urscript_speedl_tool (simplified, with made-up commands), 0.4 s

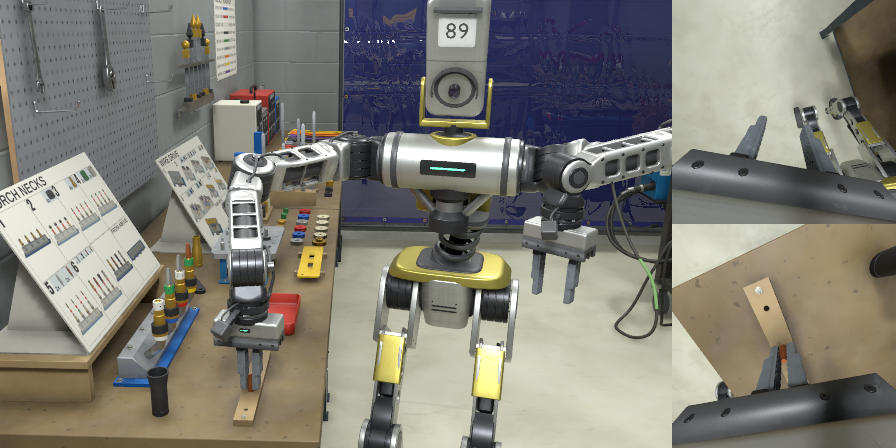R -141 588 1006, 0 100 0, -99 0 16, 10. L 380 436 1054, 0 100 0, -72 0 69, 47. Base. Camera 618, 0 29 96, 100 -1 0

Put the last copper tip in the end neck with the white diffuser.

right: speedl(in_tool([0.001, -0.001, -0.027, 0.00, 0.00, 0.00]), a=5)
right: rq_move(255)
left: speedl(in_tool([0.000, 0.000, 0.000, 0.00, 0.00, 0.00]), a=5)
left: rq_move(145)
set_base([0.000, 0.000, 0.000])
